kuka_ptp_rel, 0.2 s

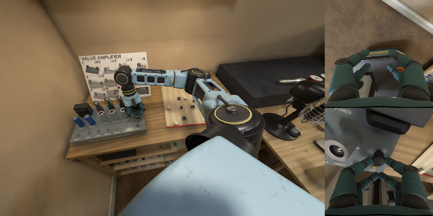R joints 65 50 -67 99 86 -100 157, 444 -219 923, -20 7 -98, -35 -94 0, 22, tips 19 -19 131, 19 19 131, -19 6 127, -19 -6 127. L joints -1 30 -87 42 -152 14 50, 51 316 418, -10 0 -99, 98 -17 -10, 40, tips 19 28 131, 19 -28 131, -19 -28 131, -19 27 131. Torso joints 702. Base. Head -47 50. Camera 105 -56 1398, 44 -47 -77, -73 -68 0

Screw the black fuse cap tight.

R: PTP_REL {A1 1.88, A2 -1.53, A3 -2.51, A4 -0.71, A5 -2.10, A6 -2.81, A7 -21.36}
R: GRIP(27.6)
R: SET_thumb({thumb_x 0.0, thumb_y -5.8, thumb_z 0.2})
R: SET_index({index_x 0.0, index_y 3.7, index_z 0.1})
R: SET_middle({middle_x 0.0, middle_y 5.2, middle_z 0.1})
R: SET_ring({ring_x 0.0, ring_y -4.0, ring_z 0.2})
L: PTP_REL {A1 0.10, A2 -0.11, A3 -0.19, A4 -0.21, A5 0.30, A6 -0.09, A7 -0.14}
L: GRIP(40.1)
